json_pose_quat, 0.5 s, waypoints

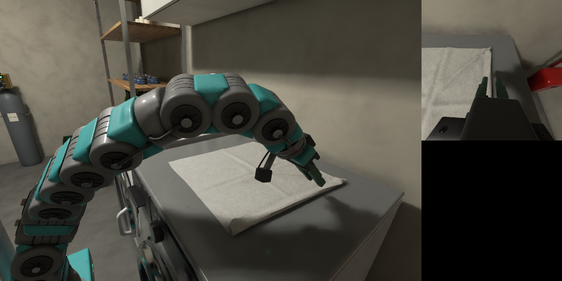R 661 -354 909, 69 -14 -71, -18 -98 2, 18. Camera 233 -537 1155, 53 77 -37, 83 -56 2
{"arm": {"position": [0.661, -0.354, 0.909], "rotation": [0.043, 0.920, -0.080, 0.381], "gripper": 0.018}}

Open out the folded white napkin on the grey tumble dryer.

{"arm": {"position": [0.621, -0.346, 0.904], "rotation": [0.014, 0.940, -0.034, 0.340], "gripper": 0.021}}
